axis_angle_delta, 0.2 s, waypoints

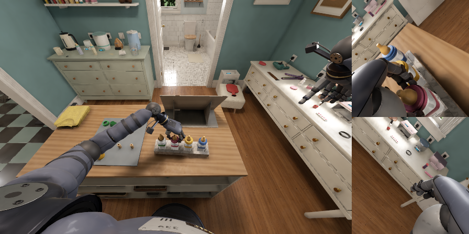R 604 -453 405, 0 0 -100, 43 -90 0, 96, tips 15 -12 123, 21 106 124, 4 106 125, -13 107 122, -28 104 102. L 479 95 123, 0 -2 -100, 4 100 -2, 40, tips 15 -18 124, 24 -73 126, 7 -73 125, -10 -42 56, -22 -42 51. Base. Camera 127 16 706, 66 14 -74, 20 -98 0

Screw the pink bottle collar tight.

right position: 0.0 0.0 0.0; thumb: 0.0 0.0 0.0
left position: 0.0 0.0 0.0; rotation: 0.69 0.16 -0.70 0.7; gripper: 2.6; thumb: 0.0 -0.5 0.0; index: 0.0 0.3 0.0; middle: 0.0 0.2 0.0; ring: 0.0 0.0 0.0; little: 0.0 0.0 0.1
base: 0.0 0.0 0.0
